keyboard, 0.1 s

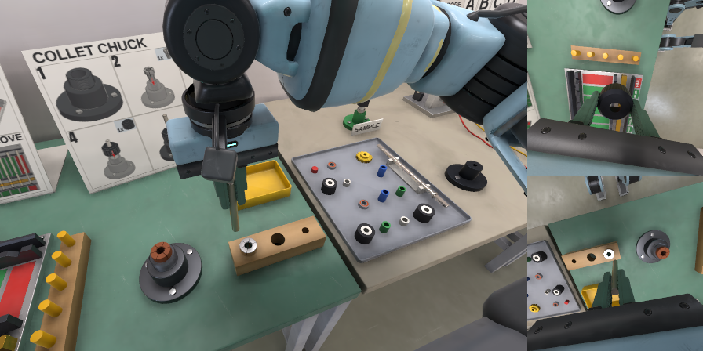R -44 263 228, 0 100 0, -94 0 -34, 11. L -367 248 110, 0 100 0, 20 0 -98, 52. Base. Camera 1231, 0 70 72, 100 0 0

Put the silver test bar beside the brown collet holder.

R> d21 f7 w6 x11 L> x10
